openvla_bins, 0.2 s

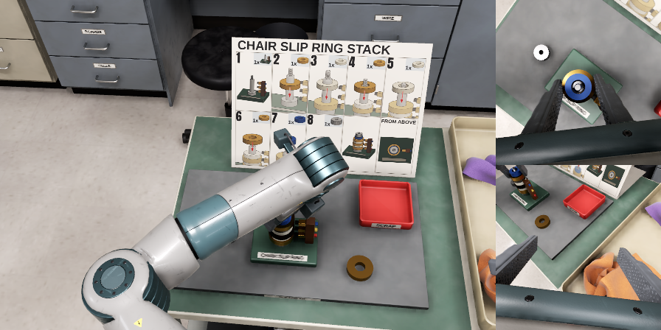R 457 144 912, -49 2 87, 83 -29 47, 128. L 65 99 1074, -17 38 91, 78 -51 36, 50. Camera 1013, -5 -63 -78

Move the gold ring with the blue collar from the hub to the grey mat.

128 128 128 128 128 128 255 129 108 119 129 133 135 80
